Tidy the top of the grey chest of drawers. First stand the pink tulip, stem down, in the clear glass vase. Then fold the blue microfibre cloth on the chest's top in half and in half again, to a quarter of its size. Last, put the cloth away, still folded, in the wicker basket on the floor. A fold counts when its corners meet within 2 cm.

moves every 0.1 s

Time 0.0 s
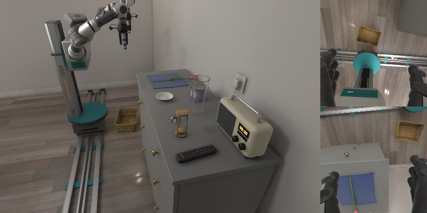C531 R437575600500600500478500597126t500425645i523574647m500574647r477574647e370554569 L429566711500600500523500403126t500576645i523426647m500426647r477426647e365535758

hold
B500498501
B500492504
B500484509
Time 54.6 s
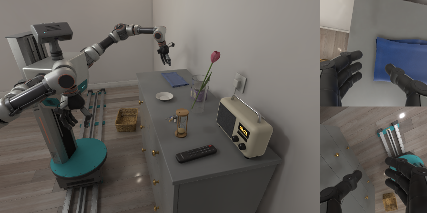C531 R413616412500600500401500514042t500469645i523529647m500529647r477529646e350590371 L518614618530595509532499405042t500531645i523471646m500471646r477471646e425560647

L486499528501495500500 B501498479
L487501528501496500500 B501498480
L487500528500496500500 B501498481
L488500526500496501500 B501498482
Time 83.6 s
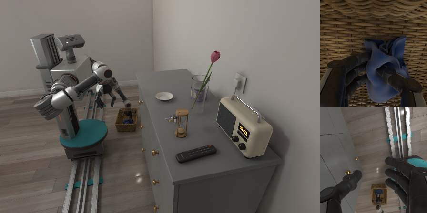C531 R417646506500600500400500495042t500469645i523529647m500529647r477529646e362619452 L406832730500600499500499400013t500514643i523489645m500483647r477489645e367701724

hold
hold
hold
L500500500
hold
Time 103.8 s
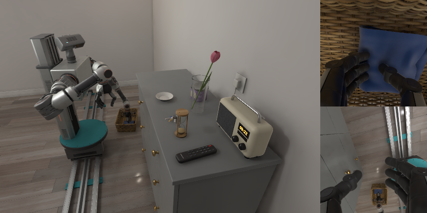C531 R417646506500600500400500495042t500469645i523529647m500529647r477529646e362619452 L404833725501600500501500400015t500518645i523484646m500485646r477485646e367700725

L499501501m500498501r500498501
hold
hold
L499501505
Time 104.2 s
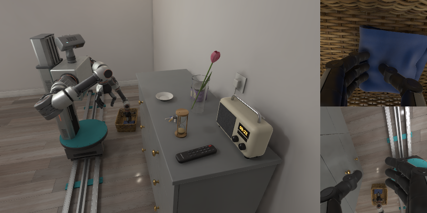C531 R417646506500600500400500495042t500469645i523529647m500529647r477529646e362619452 L404833725501600500501500400015t500518645i523484647m500485647r477485647e367700725

L499501510m500497501
L499501512
L500500512r500498500
L500501513
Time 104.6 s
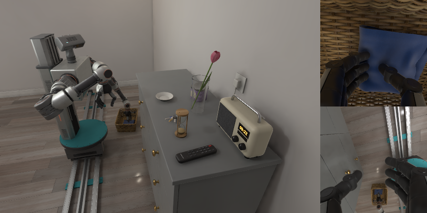C531 R417646506500600500400500495042t500469645i523529647m500529647r477529646e362619452 L404832730501600500501500400016t500518645i523485647m500484647r477484647e365701725

L499501512
L499497509i500498500
L500493506r500498501
L502489499m500498500
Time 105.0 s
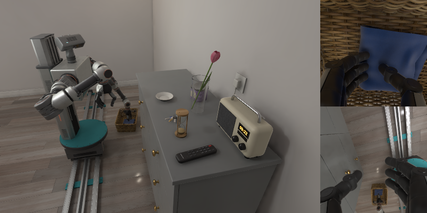C531 R417646506500600500400500495042t500469645i523529647m500529647r477529646e362619452 L403831734501600500501500400017t500518645i523484647m500483647r477483647e364700727

L503485493i500500501m500500499r500500501
L504483486499500501500t500499500i500501500r500501500
L504484483m500501500
L503486485m500501500r500501499
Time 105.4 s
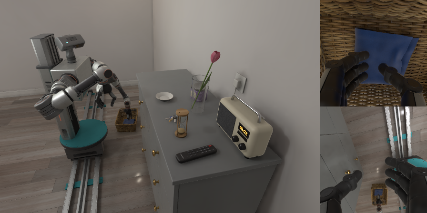C531 R417646506500600500400500495042t500469645i523529647m500529647r477529646e362619452 L405824729500600500501500400017t500518645i523483647m500483646r477483647e368692734

L503489488
L502494493
hold
hold
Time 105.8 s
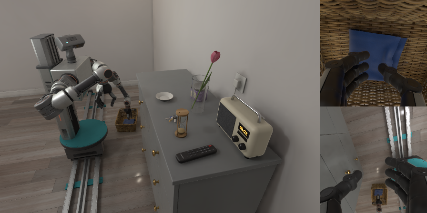C531 R417646506500600500400500495042t500469645i523529647m500529647r477529646e362619452 L406821726500600500501500400016t500517645i523484647m500484647r477484646e370689735

hold
L500502497503502500500
L501503493505504499500
L502504488508507499500t500501500
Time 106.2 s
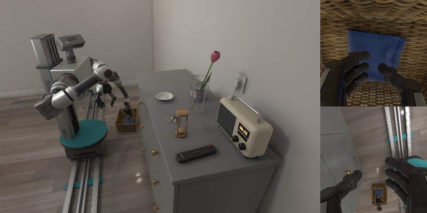C531 R417646506500600500400500495042t500469645i523529647m500529647r477529646e362619452 L406822724501600504498504400016t500517645i523484647m500484647r477484646e372689734

L501505485511509499500e530497480
L503506483513510498500
L504506483514511498500
L505506484514511498500
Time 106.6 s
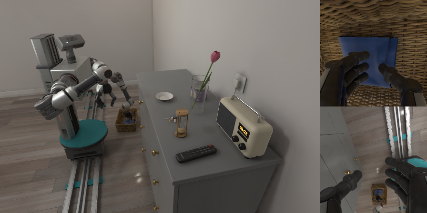C531 R417646506500600500400500495042t500469645i523529647m500529647r477529646e362619452 L407825718505598521483521404016t500518645i523484647m500484647r477484646e384689724

L504507484513510499500
L503509488510508499500
L502512492506505499500
L500512496503502499500
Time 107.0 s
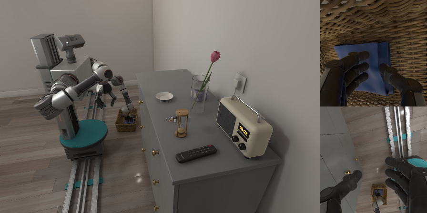C531 R417646506500600500400500495042t500469645i523529647m500529647r477529646e362619452 L409829713510594533473535410017t500518645i523484647m500484647r477484646e388694713

L499511498502501500500
L500509499
L500507500
hold
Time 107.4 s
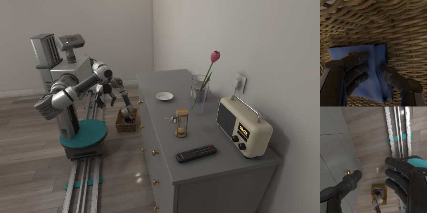C531 R417646506500600500400500495042t500469645i523529647m500529647r477529646e362619452 L409833713510593535472536411016t500517645i523484647m500484647r477484646e386698709

hold
L500501500
hold
Li500503501m500503501r500503501
Li500503500
Li500504500m500504500r500503500
Li500505499m500505499r500505499
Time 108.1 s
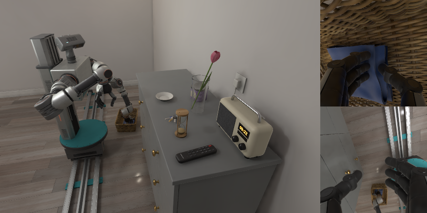C531 R417646506500600500400500495042t500469645i523529647m500529647r477529646e362619452 L409833713511593534472536411013t500517644i523486647m500487647r477486647e386698709

Li500505499m500505499r500505499
Li500505499m500505499r500505499
Li500505499m500505499r500505499
hold
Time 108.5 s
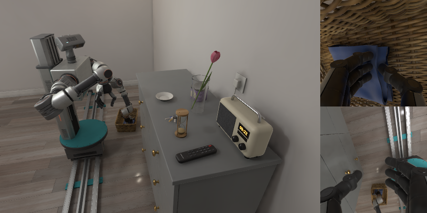C531 R417646506500600500400500495042t500469645i523529647m500529647r477529646e362619452 L409833713511593534472536411008t500517644i523492646m500492646r477492646e386698709

Lm500503499
hold
hold
L500495500
L500490500
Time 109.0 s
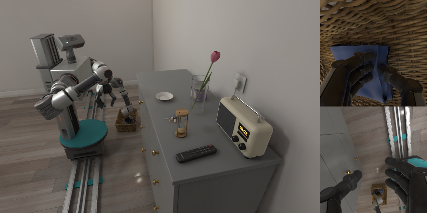C531 R417646506500600500400500495042t500469645i523529647m500529647r477529646e362619452 L409831713511593534472536411006t500517645i523493646m500493646r477493646e386697710

L500488501
L499489501500500500500
L500493500
hold
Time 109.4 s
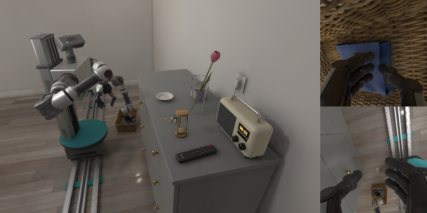C531 R417646506500600500400500495042t500469645i523529647m500529647r477529646e362619452 L409827713511593534472536411006t500518645i523493646m500494646r477493646e388694714

hold
hold
L497494504
L494489508
L493486510
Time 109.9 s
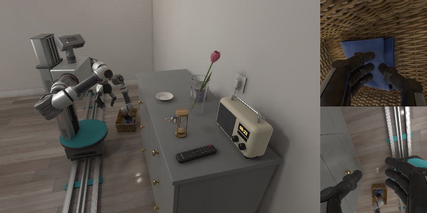C531 R417646506500600500400500495042t500469645i523529647m500529647r477529646e362619452 L407824715511593534472536411006t500518645i523493646m500494646r477493646e388691717

L493485511
L494486510
L494489508
L496494505
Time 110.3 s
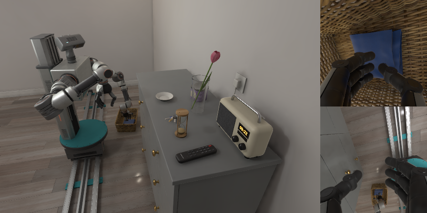C531 R417646506500600500400500495042t500469645i523529647m500529647r477529646e362619452 L404819719511593534472536411006t500518645i523493646m500494646r477493646e388686724

hold
hold
L500502503497499501500t500499500i500492501m500491501r500492501
L501503506494498502500t500505500i500486501m500486501r500486501
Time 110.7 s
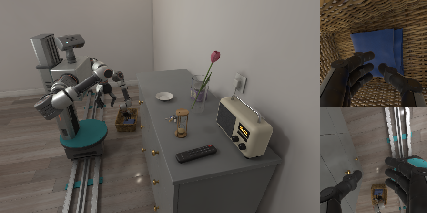C531 R417646506500600500400500495042t500469645i523529647m500529647r477529646e362619452 L404819720510594532473533410010t500518645i523490646m500490646r477490646e387685725

L502503509491497502500t500510500i500481501m500481501r500481501e491497512
L501504512488496503500t500516500i500480500m500480500r500480500e484499517
L501506514485495504500t500514500i500485500m500485500r500485500e480501517
L503506515484495503500e472507517
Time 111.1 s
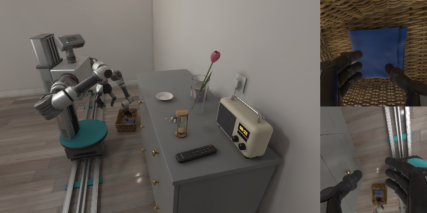C531 R417646506500600500400500495042t500469645i523529647m500529647r477529646e362619452 L405821724503599514477515404044t500531645i523470647m500470647r477470647e382685731

L506506516484495502500e462514516
L505506518484495502500
L504505518485495502500
L502504516487496501500
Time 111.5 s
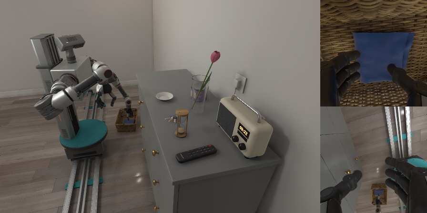C531 R417646506500600500400500495042t500469645i523529647m500529647r477529646e362619452 L406824731498600492485492401049t500535645i523467647m500467646r477467647e367693734

L501504510491497501500
L500503506494498500500
L500501502497499500500
L500500501
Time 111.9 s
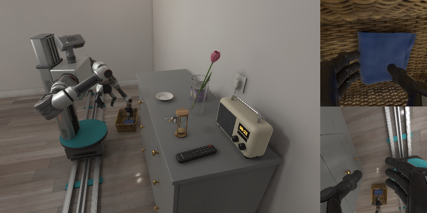C531 R417646506500600500400500495042t500469645i523529647m500529647r477529646e362619452 L407824733498599485487485402050t500535645i523467647m500467646r477467647e363697730

hold
hold
L500506498
L499512497499500499500
L499511497
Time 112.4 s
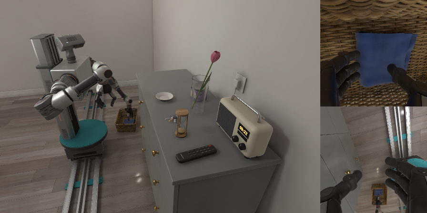C531 R417646506500600500400500495042t500469645i523529647m500529647r477529646e362619452 L406827733498599484487484402050t500535645i523467647m500467646r477467647e363700727

L500508497
L500506496
L500504495
L500502495
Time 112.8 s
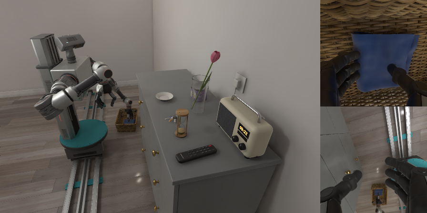C531 R417646506500600500400500495042t500469645i523529647m500529647r477529646e362619452 L406830731498599484487484402050t500535645i523467647m500467646r477467647e364703723

L500502494
L501501494
L501501494
hold
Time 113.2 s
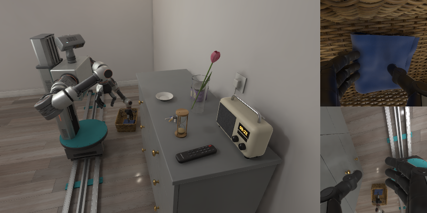C531 R417646506500600500400500495042t500469645i523529647m500529647r477529646e362619452 L407830729499599484487484402050t500535645i523467647m500467646r477467647e364703723

hold
hold
L499500495500499500500
L499500489500498500500
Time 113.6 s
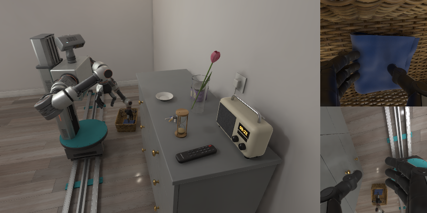C531 R417646506500600500400500495042t500469645i523529647m500529647r477529646e362619452 L406830727499599484488484402050t500535645i523467647m500467646r477467647e364703723

L499500487500497501500
L499500487500497501500
L499500487500497500500
L499500487500497500500
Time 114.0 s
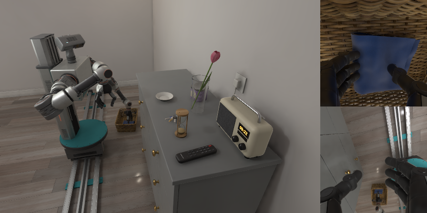C531 R417646506500600500400500495042t500469645i523529647m500529647r477529646e362619452 L406830722499599484492484402050t500535645i523467647m500467646r477467647e364702725

L499499486500497500500
L499499486500497500500
L499500487500497500500
L499500487500497500500
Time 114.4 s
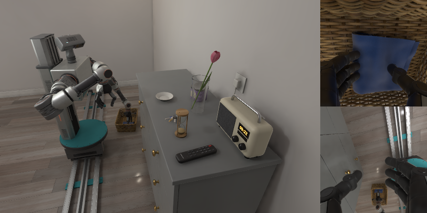C531 R417646506500600500400500495042t500469645i523529647m500529647r477529646e362619452 L406830716500599485497485401050t500535645i523467647m500467646r477467647e365700726

L499500488500497500500
L499500490500497501500
L499500493
hold
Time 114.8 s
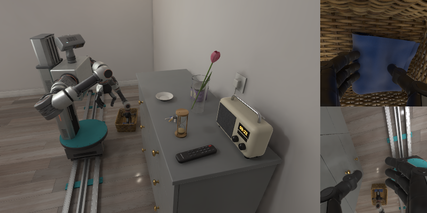C531 R417646506500600500400500495042t500469645i523529647m500529647r477529646e362619452 L405830711499599485501485401050t500535645i523467647m500467646r477467647e366700726

L500500500
hold
hold
L500500497
L500500495500500499500
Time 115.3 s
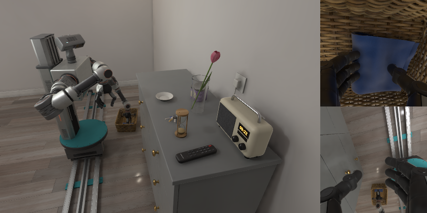C531 R417646506500600500400500495042t500469645i523529647m500529647r477529646e362619452 L405830711500599485501485401050t500535645i523467647m500467646r477467647e366700726

L501500494
L500500494
L500500493499500500500
L501500493
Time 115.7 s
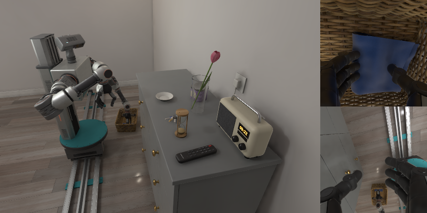C531 R417646506500600500400500495042t500469645i523529647m500529647r477529646e362619452 L406830708500599484500484401050t500535645i523467647m500467646r477467647e367699726

L501500493
L500500494
hold
hold
hold
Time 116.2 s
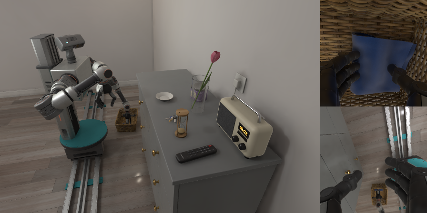C531 R417646506500600500400500495042t500469645i523529647m500529647r477529646e362619452 L406830706500599484500484401050t500535645i523467647m500467646r477467647e368699726

L500499498
L500499497
L500500497
L500500497
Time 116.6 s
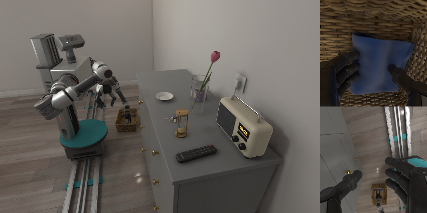C531 R417646506500600500400500495042t500469645i523529647m500529647r477529646e362619452 L406830705500599484500484401050t500535645i523467647m500467646r477467647e368699726

L500500496
L500500497
L500500498
hold
hold
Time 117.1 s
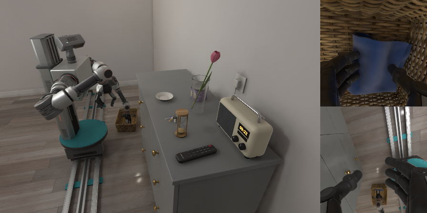C531 R417646506500600500400500495042t500469645i523529647m500529647r477529646e362619452 L406830704500599484500484401050t500535645i523467647m500467646r477467647e368699725

hold
L500500500501500500500
L500501500503500500500
L500501499504500500500
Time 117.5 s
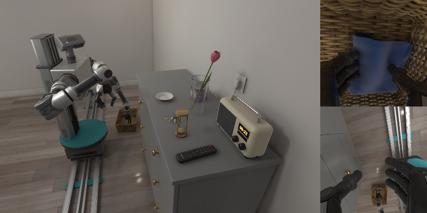C531 R417646506500600500400500495042t500469645i523529647m500529647r477529646e362619452 L406830704500599487500487401050t500535645i523467647m500467646r477467647e370699725

L500501499505499500500
L499502499507499500500
L500502499507500501500
L501502499506500501500
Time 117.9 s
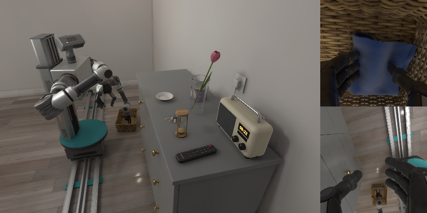C531 R417646506500600500400500495042t500469645i523529647m500529647r477529646e362619452 L406831704500600496501496400050t500535645i523467647m500467646r477467647e376697723

L500502500506500500500
L500501500505500500500
hold
hold
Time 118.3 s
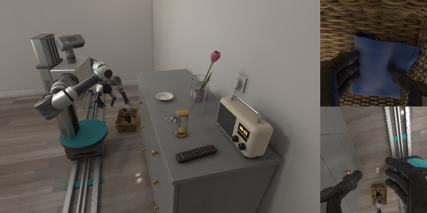C531 R417646506500600500400500495042t500469645i523529647m500529647r477529646e362619452 L406831704500600501502501400050t500535645i523467647m500467646r477467647e380696720

hold
L500500498503501501500
L500499498506501501500
L500497498509501500500
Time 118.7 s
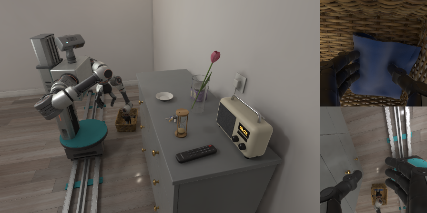C531 R417646506500600500400500495042t500469645i523529647m500529647r477529646e362619452 L405831704500600507501507400050t500535645i523467647m500467646r477467647e383695718

L500495498510501500500e515495489
L501490499508503500500e509493498
L500484499506505500500e507489506
L498481498506506500500e506488509
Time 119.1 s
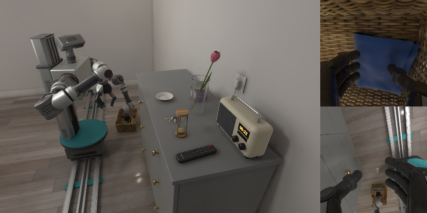C531 R417646506500600500400500495042t500469645i523529647m500529647r477529646e362619452 L406826703501598518495518402050t500535645i523467647m500467646r477467647e388691717

L497480497507508500500e504489510
L494481495508510500500e503491508
L493482494508511499500e505492504
L491484494508511499500
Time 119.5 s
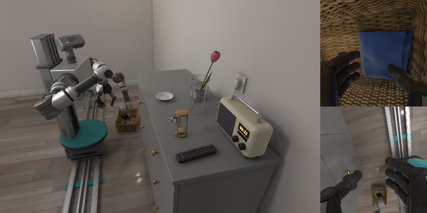C531 R417646506500600500400500495042t500469645i523529647m500529647r477529646e362619452 L403817701506596528481529406050t500535645i523467647m500467646r477467647e390687720

L492487495507510499500
L494491496506508499500
L496494497504505499500
hold
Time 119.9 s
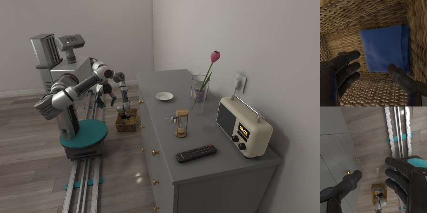C531 R417646506500600500400500495042t500469645i523529647m500529647r477529646e362619452 L401813700511593534472536411050t500535645i523467647m500467646r477467647e392686720

L500499500501501500500
hold
hold
L499494501
